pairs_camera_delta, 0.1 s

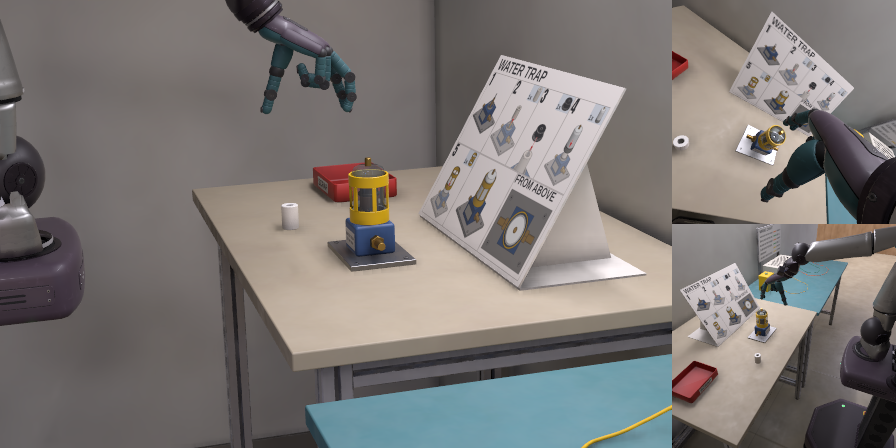R -43 -177 1652, 3 96 26, 99 -6 11, 96, tips 15 -12 123, 24 105 124, 6 106 125, -10 40 66, -22 39 60. Base. Camera 494, -3 -96 -26

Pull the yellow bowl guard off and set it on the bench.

position x=+29 y=+9 z=-1 rotation rx=+0.3 ry=+8.7 rz=+2.4 thumb thumb_x=+0 thumb_y=+0 thumb_z=+0 index index_x=-1 index_y=+0 index_z=+0 ring ring_x=+0 ring_y=+0 ring_z=+0 little little_x=+0 little_y=+0 little_z=+0 | base forward=+0 left=+0 turn_left=+0.0
